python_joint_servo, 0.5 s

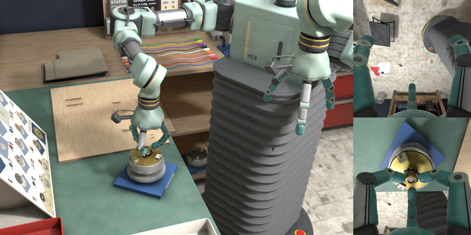R joints 94 24 -101 93 -119 97 10, 531 -100 891, 5 -3 -100, -87 -49 -3, 28, tips 0 -22 132, 19 11 133, -19 11 133. L joints 128 53 -99 111 -106 127 -76, 401 273 1133, 0 0 -100, 0 -100 0, 142, tips 0 82 147, 71 -41 147, -71 -41 147. Torso joints 329. Base. Camera 1159 589 1601, -62 -57 -54, -68 73 2
right.servo_j([1.648, 0.416, -1.770, 1.620, -2.081, 1.689, 0.179])
right.gripper.move(0.028)
right.move_thumb(0.000, -0.022, 0.132)
right.move_index(0.019, 0.011, 0.133)
right.move_middle(-0.019, 0.011, 0.133)
left.servo_j([2.235, 0.922, -1.729, 1.935, -1.855, 2.221, -1.326])
left.gripper.move(0.142)
left.move_thumb(0.000, 0.082, 0.147)
left.move_index(0.071, -0.041, 0.147)
left.move_middle(-0.071, -0.041, 0.147)
torso.move(0.329)
base.move(0.000, 0.000, 0.000)

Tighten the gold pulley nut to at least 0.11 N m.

right.servo_j([1.714, 0.439, -1.875, 1.636, -1.925, 1.509, -1.026])
right.gripper.move(0.029)
right.move_middle(-0.019, 0.012, 0.133)
